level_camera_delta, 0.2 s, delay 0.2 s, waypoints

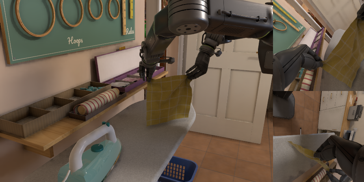R 242 261 1018, -59 73 33, -1 40 -91, 0, tips 13 36 105, 14 43 105, 4 42 106, -10 36 101, -23 39 91. L 55 261 991, -6 97 24, 3 24 -97, 0, tips 12 -35 105, 16 -44 106, 5 -41 107, -11 -38 102, -23 -40 92. Base. Camera 1366, 0 30 95, 100 0 0

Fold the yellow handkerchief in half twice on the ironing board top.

R501497481481526498500t502523489i503486494m500493496r500501500l500500500 L502495520489520495501t504477490i500514494m499508496r500500500l500499500 B500500500
